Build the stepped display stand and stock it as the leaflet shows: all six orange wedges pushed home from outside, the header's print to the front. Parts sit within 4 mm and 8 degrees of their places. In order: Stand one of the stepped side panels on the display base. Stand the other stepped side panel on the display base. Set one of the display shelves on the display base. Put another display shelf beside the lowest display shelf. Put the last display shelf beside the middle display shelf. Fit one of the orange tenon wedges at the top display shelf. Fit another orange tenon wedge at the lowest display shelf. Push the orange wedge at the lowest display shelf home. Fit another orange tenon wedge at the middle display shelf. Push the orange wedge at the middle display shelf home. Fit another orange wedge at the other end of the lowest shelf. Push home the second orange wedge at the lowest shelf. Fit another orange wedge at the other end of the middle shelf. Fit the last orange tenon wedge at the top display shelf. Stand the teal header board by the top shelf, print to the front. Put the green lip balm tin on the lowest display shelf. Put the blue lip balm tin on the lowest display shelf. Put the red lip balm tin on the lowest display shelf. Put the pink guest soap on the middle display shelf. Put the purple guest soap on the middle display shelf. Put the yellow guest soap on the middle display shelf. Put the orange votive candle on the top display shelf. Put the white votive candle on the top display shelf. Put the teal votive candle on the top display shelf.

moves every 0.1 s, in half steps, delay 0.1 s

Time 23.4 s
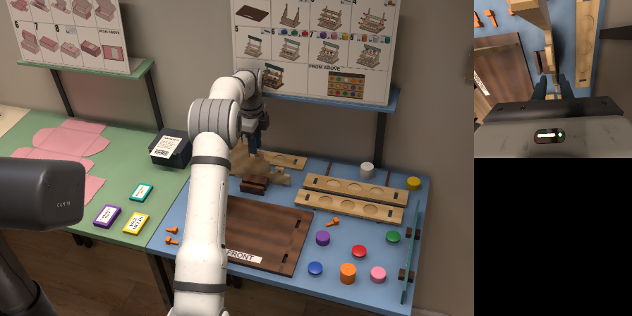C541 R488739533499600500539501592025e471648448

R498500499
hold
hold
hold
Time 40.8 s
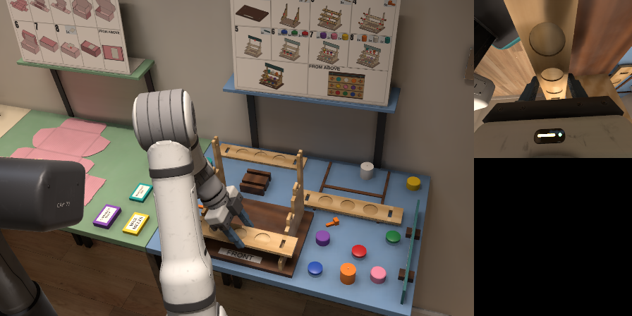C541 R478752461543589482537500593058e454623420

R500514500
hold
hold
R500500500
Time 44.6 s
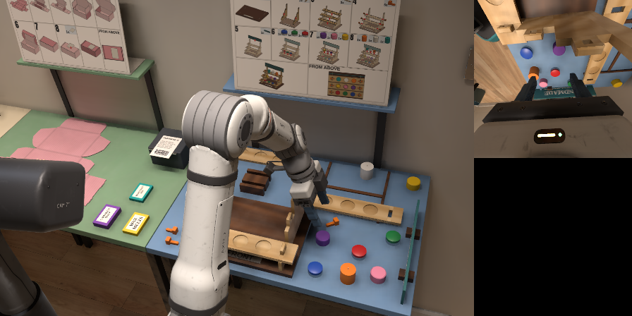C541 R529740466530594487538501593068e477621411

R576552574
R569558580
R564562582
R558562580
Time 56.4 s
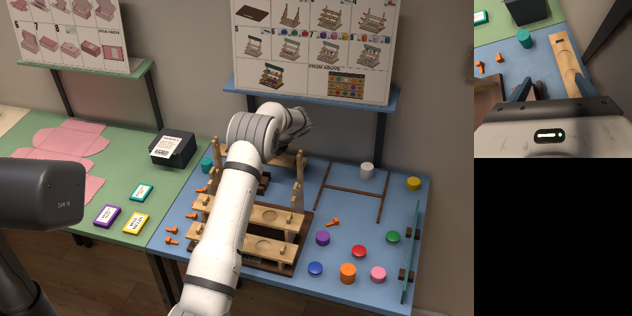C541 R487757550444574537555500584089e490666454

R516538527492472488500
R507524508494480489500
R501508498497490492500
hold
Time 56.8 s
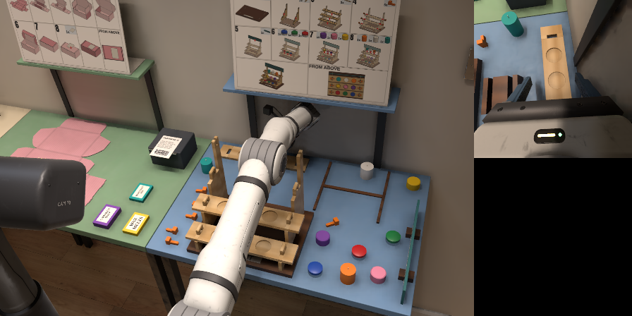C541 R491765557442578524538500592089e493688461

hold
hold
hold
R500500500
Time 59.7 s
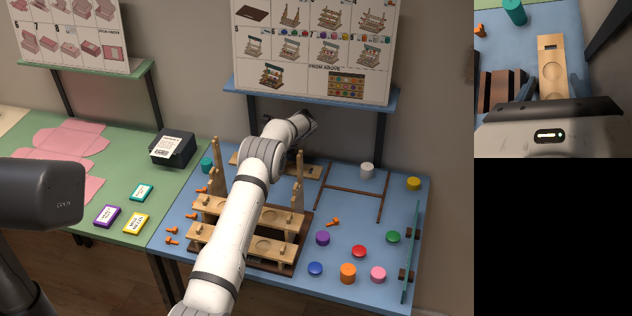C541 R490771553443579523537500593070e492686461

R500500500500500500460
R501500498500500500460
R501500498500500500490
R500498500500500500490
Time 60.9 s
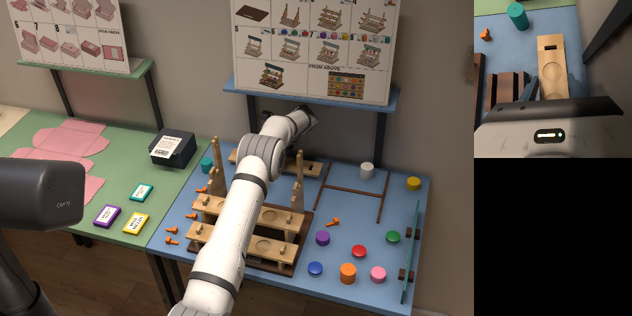C541 R490767553442579523537500593058e492683460

R499496497501508503500
R497486492503520503500
R493462486504534506500
R489434480506544507500
R485410471507550510500
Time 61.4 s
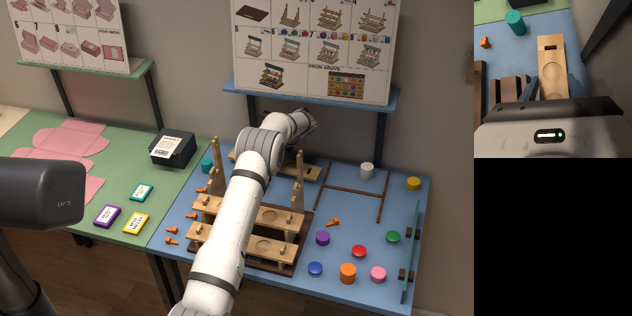C541 R489765552444577531548500587058e491675457

R484398462506550507500
R483394455505550504500
R484400449501548503500
R484412433496550498500
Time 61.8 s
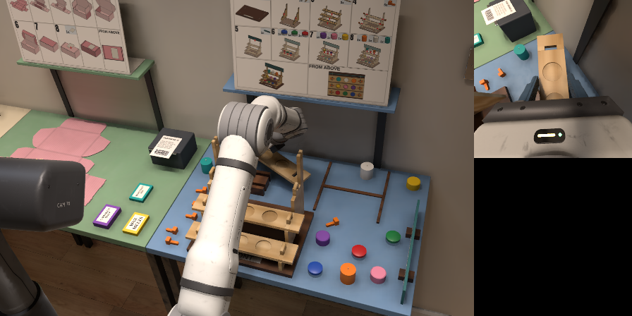C541 R486745545455572553576500565058e485648444

R487426419491548496500
R491448401485538493500
R499468392482522492500
R508478387481498493500
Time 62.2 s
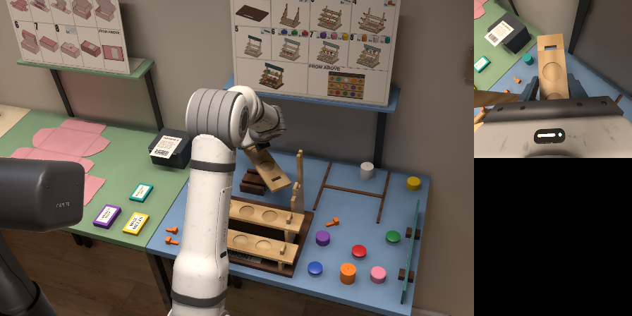C541 R484730529475575561593500537058e475628424

R511480384483478494500
R516480384487462494500
R516480389489450495500
R511480404491444496500
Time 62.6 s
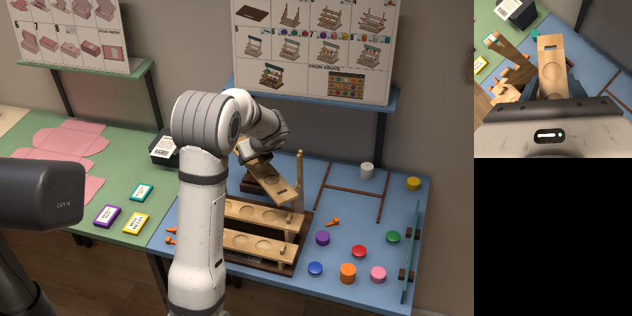C541 R486726506474582551589500546058e473619409

R503484422495440497500
R487488448498440499500
R473494472499442502500
R453504507502446505500
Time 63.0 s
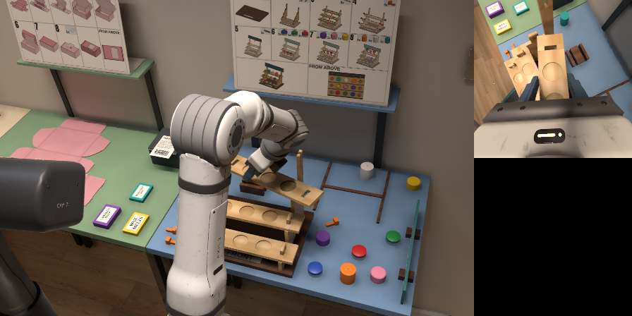C541 R486722490459584535565500576058e474617403

R439512532504454511500
R443516538506470511500
R462516531506488511500
R482510516505498509500
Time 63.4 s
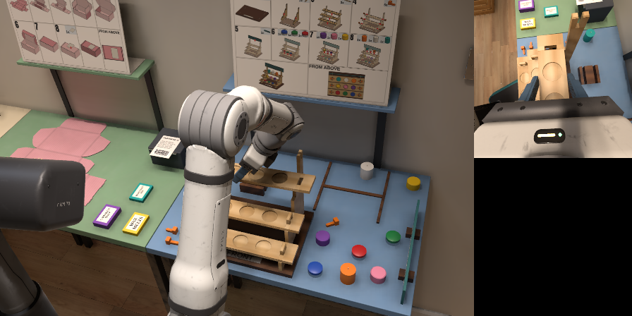C541 R475724494446581522538501592058e476621412

hold
hold
hold
hold
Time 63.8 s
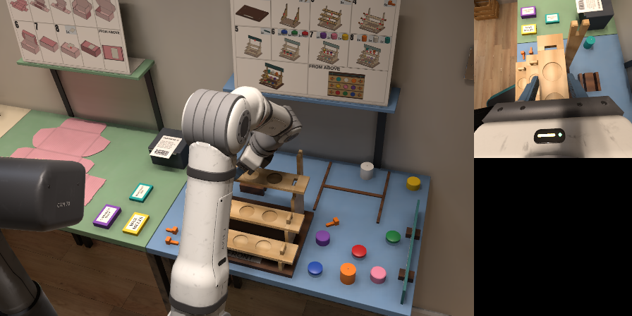C541 R473725496442578523537500593058e476622415

hold
hold
R503500503
R504502506
R505508504
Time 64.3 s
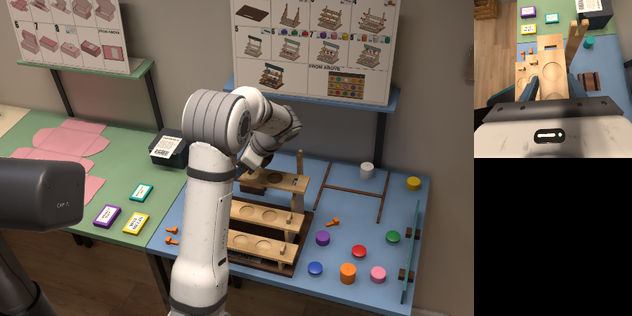C541 R473725496442579523537500593058e477622415

R502512501
R500514500
R500512500
R500508500
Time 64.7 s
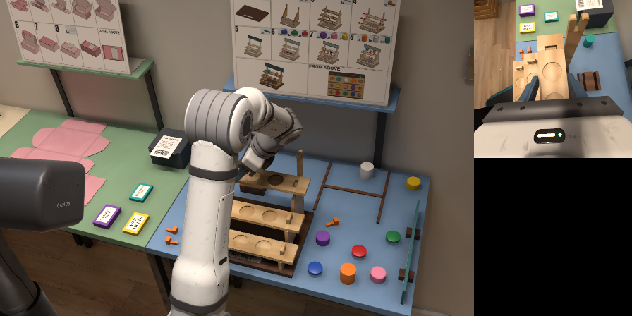C541 R473728497443579523537500593058e477623416

hold
hold
hold
R500510500
R500520500
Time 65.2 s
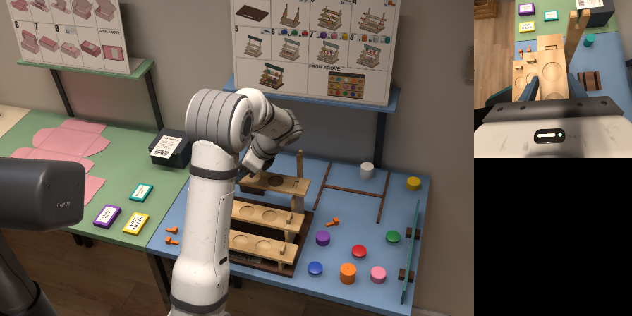C541 R473729497443579523537500593058e478624417

R500524500
R500520500
R501512498
hold
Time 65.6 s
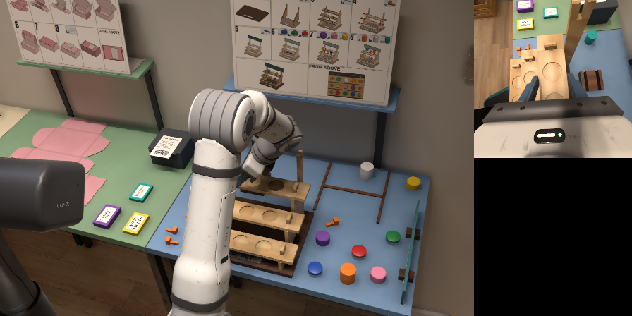C541 R473733497443579523537500593058e478625419

hold
hold
R500500500500500500514
R500500500500500500510
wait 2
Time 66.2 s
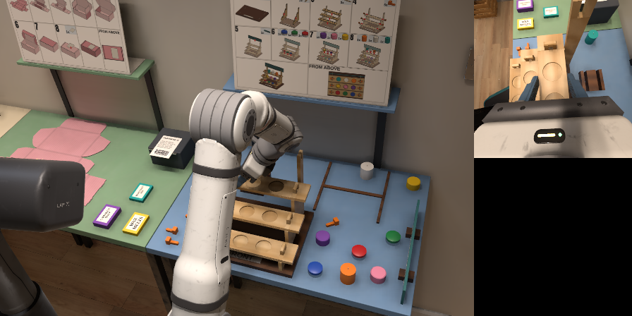C541 R473733497442579523537500593061e479625419

hold
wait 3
R500484500
R496470498499500497500
R483462494494500484500
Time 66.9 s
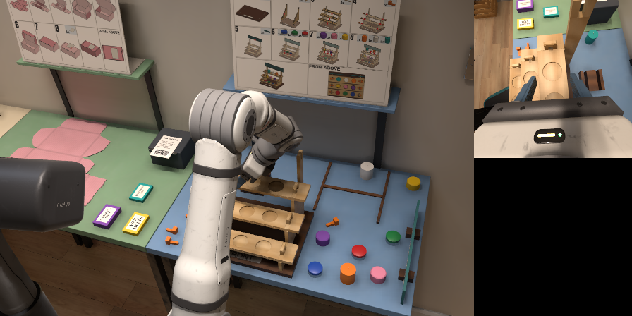C541 R473733497442579523537500593068e478625419

R463466490487500470460
R434470490484500462460
R415476494485500460460
R403488504483498459500
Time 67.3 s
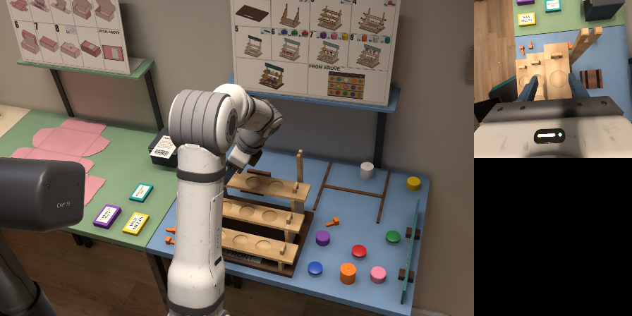C541 R467726495457588517537500593057e470620412

R404504517483498459500
R414528529483498459500
R426550536483500459500
R444570540483498459500
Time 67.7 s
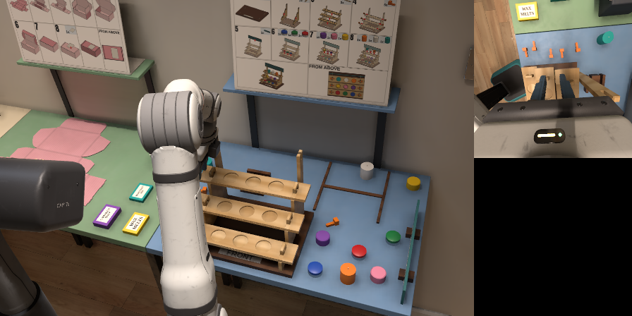C541 R448726498483598506536500593026e457620414

R458584544484498462500
R474594543487498466500
R482598538489498466500
R490598531488498468500
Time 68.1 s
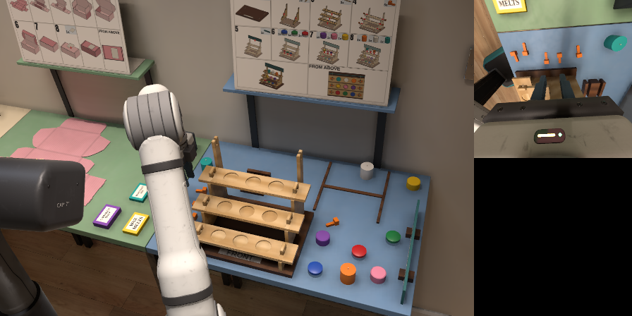C541 R439742506510599495535501594026e446632432

R494592523489498471500
R498574514494498475500
R501550507496498480500
R502524501
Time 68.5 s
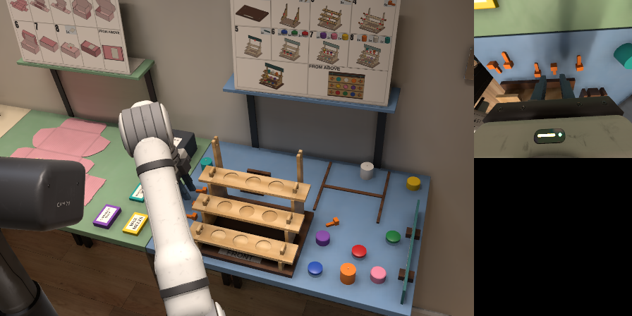C541 R437761512531594488534501594026e437648446

hold
hold
R500498500500500500500
hold
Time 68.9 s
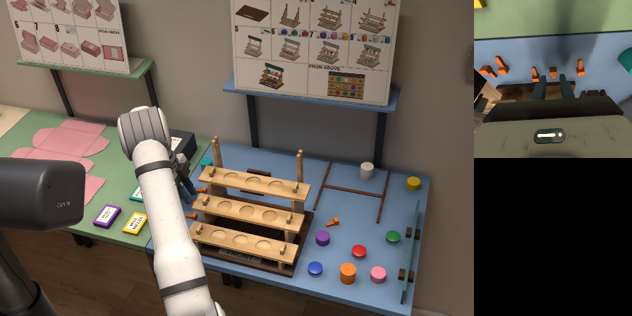C541 R437764512535593488533500594026e435651448

hold
hold
R500510500
R500522500
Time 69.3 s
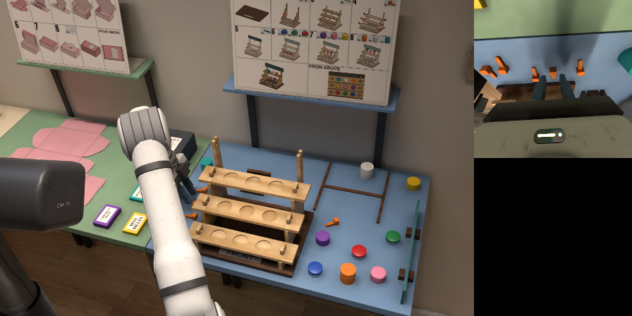C541 R437764512535593487533500594026e435651449

R500530500
R500528500500498500500
R500522500
R500516500
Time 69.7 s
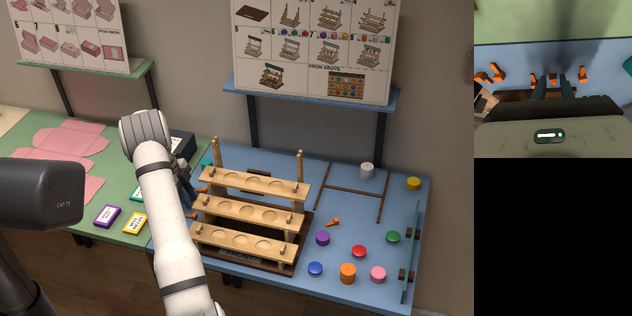C541 R437769512535593488533500595026e435654450

R500510500
hold
hold
R499500497500500500473
hold
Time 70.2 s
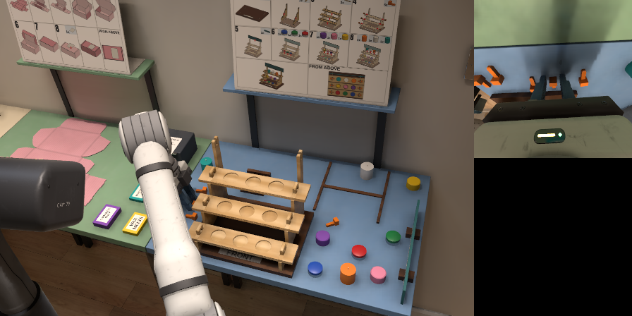C541 R437771512535593488533500595026e435655451

R500498500
hold
hold
hold
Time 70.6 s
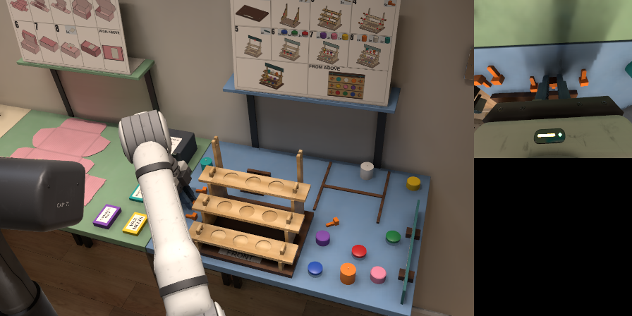C541 R437771512535593488533500595015e435655451

hold
R500488500
R501474498
R501462498
R501460498
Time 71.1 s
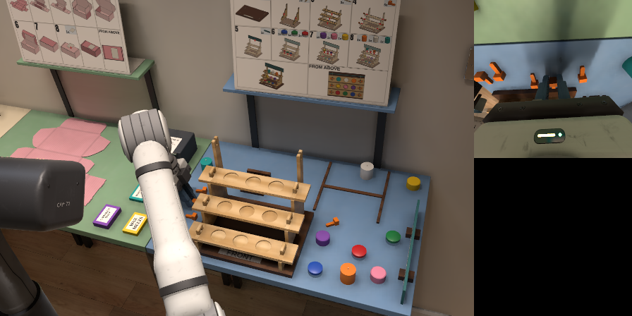C541 R437768512535593488533500595015e435654450

R500466500
R500476500
hold
hold
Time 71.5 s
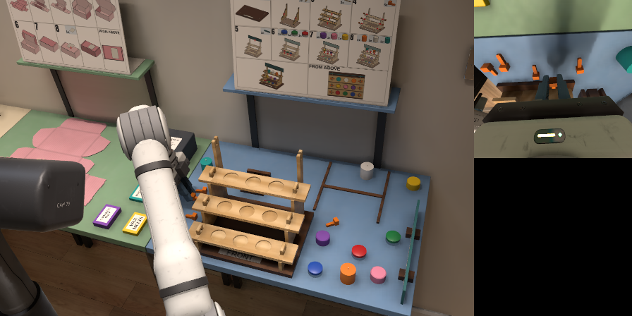C541 R437762512535593488533500595015e435650448

R500500500
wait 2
R500476500
R500448500500502500500
R498416499
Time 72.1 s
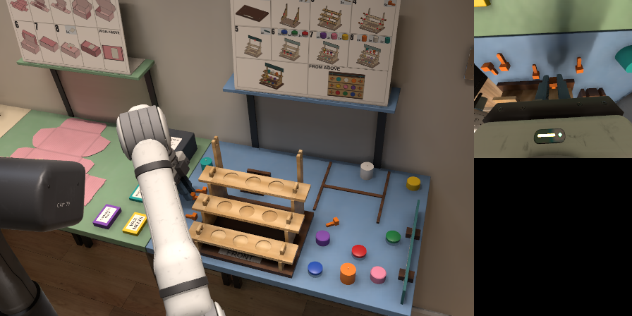C541 R437761512535593488533500595015e436650447

R501400498500504500500
R506392496500504500500
R517394492500504500500
R530416487500504500500
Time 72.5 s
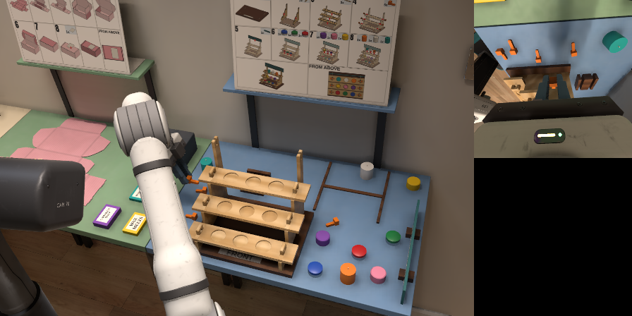C541 R437742512535593487535500594015e438641441

R541444483
R541478482498502499500
R536498484498502499500
R522506490
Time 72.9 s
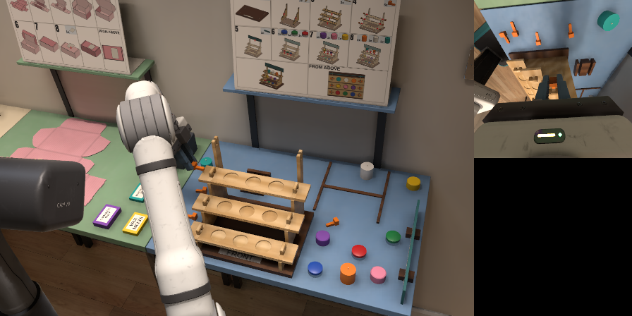C541 R445730509534593487536500593015e442634434

hold
hold
R500500500
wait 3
R504502495502498501500
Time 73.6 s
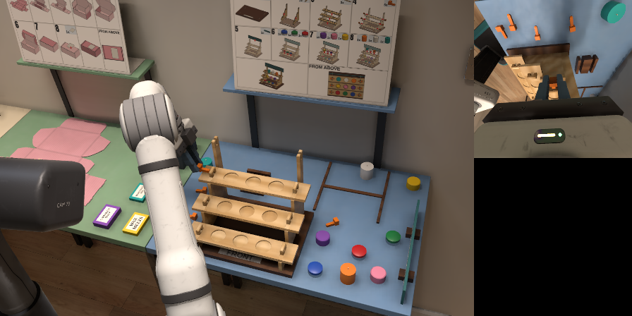C541 R447730508534593486537500593015e443634434

R507502494502494501500
R507502494
R503504497
R501504498
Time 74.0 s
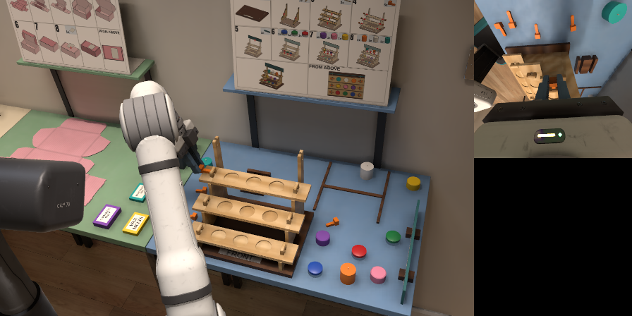C541 R448731507534593488534500594015e444633433

R500504500500500500514
R498502499500500500506
hold
hold
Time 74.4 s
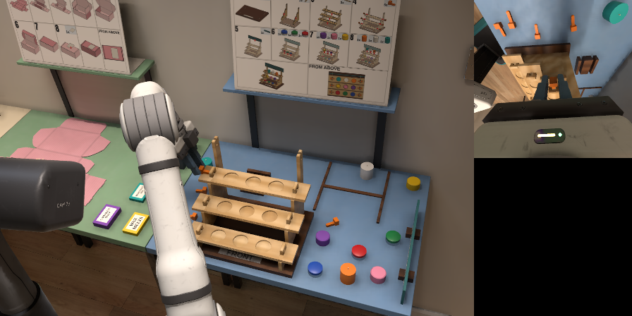C541 R448732507534593488534500594024e444633433

hold
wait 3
R494498504
R486498507
R481498507
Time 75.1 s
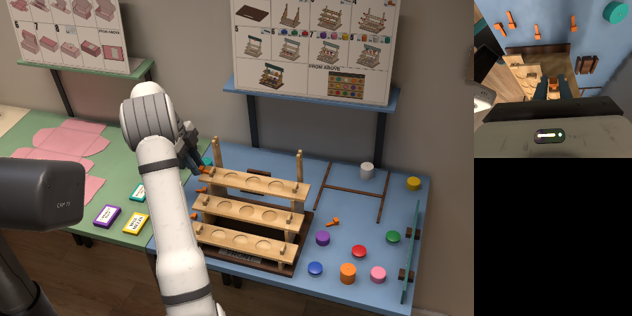C541 R448732507534593488534500594021e444633433

R485500504
hold
hold
R500498500
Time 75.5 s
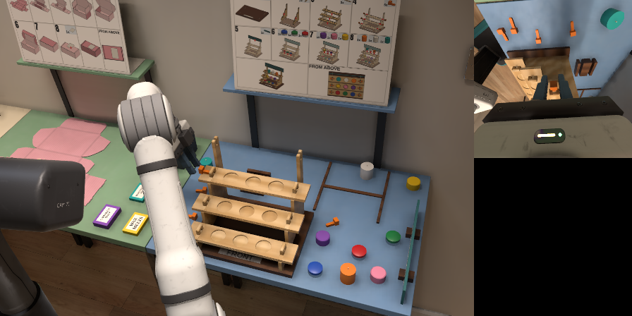C541 R445732508534593487535500594021e442634434

R500498500500500500486
hold
hold
hold
hold
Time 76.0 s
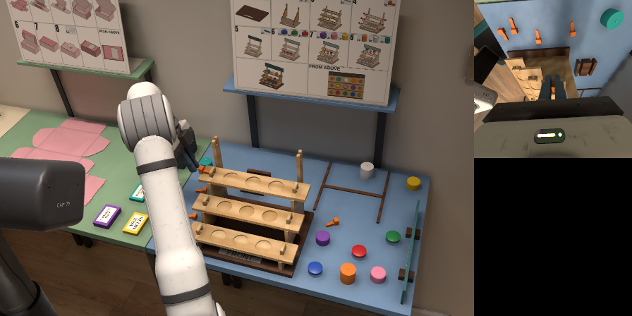C541 R445731508534593487535500594004e442634434

hold
R505500498
R514500493
R522498490
R525498489
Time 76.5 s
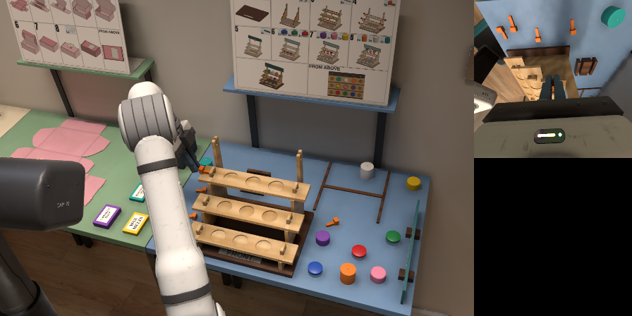C541 R447731507534593487534500594004e443634434

R522500490
R519500491
R514498493
hold
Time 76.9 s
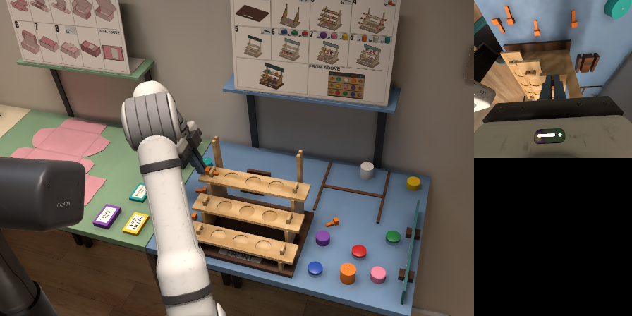C541 R451731505534593488535500594004e445632432

hold
hold
R495486502
R488472503
